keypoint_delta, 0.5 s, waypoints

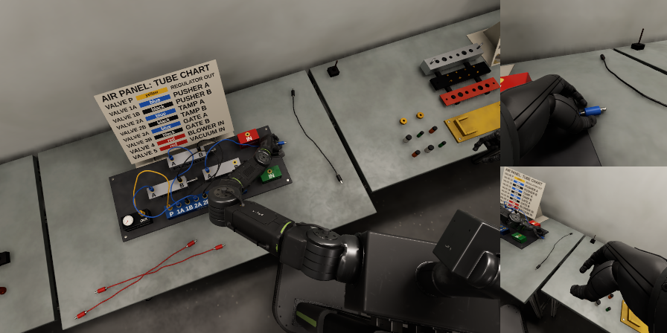R 644 839 346, -38 91 -17, -42 0 91, 15, tips 13 20 105, 13 58 105, 6 37 62, -8 34 55, -18 33 50. L 108 1209 547, 59 77 23, 31 5 -95, 11, tips 14 -24 104, 12 -59 105, 5 -37 62, -8 -34 56, -18 -33 50. Base. Camera 1220, -1 94 35, 100 1 0

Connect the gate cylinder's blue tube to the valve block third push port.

R500500501499501504502501496t500501500i500500500m500500500r500500500l500500500 L503503501497499510503500489t499493500i501510500m500500500r500500500l500500500
